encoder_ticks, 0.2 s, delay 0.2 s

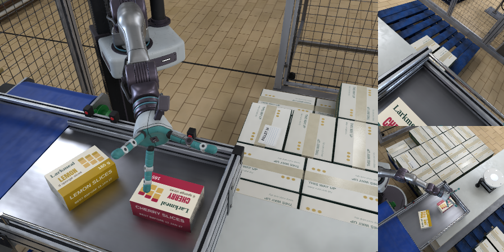R joints 12 59 52 -4 102, 757 -143 1003, 94 -19 -29, -26 -94 -20, 119, tips 0 -101 100, 86 50 102, -87 50 101. Torso joints 544. Camera 1161 -248 1480, -70 28 -66, 41 91 -4
2181,2720,2638,2004,3211,119,0,-101,100,86,50,102,-87,50,101,544

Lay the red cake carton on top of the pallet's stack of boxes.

2186,2863,2425,1993,3417,119,0,-101,99,88,51,98,-88,51,100,544
